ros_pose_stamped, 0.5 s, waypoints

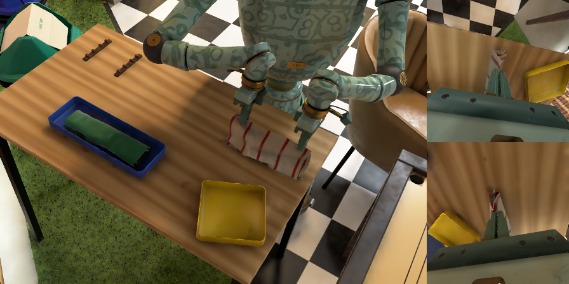R 373 -180 104, 13 -7 -99, -83 54 -15, 2. L 475 -23 107, 13 -9 -99, 82 -55 16, 2. Base. Camera 1357 -365 1127, -65 7 -75, 2 100 7
right_pose: {position: {x: 0.3733, y: -0.1804, z: 0.1041}, orientation: {x: -0.475, y: 0.877, z: -0.063, w: 0.039}}
right_gripper: {position: 0.0024}
left_pose: {position: {x: 0.4748, y: -0.0225, z: 0.1070}, orientation: {x: 0.879, y: 0.470, z: 0.036, w: 0.069}}
left_gripper: {position: 0.0023}
base: {forward: 0.0000, left: 0.0000, turn_left: 0.000}

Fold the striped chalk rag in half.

right_pose: {position: {x: 0.3171, y: -0.1427, z: 0.0416}, orientation: {x: -0.471, y: 0.868, z: -0.138, w: 0.080}}
right_gripper: {position: 0.0046}
left_pose: {position: {x: 0.4181, y: 0.0140, z: 0.0443}, orientation: {x: 0.870, y: 0.466, z: 0.075, w: 0.145}}
left_gripper: {position: 0.0031}
base: {forward: 0.0001, left: 0.0001, turn_left: 0.000}
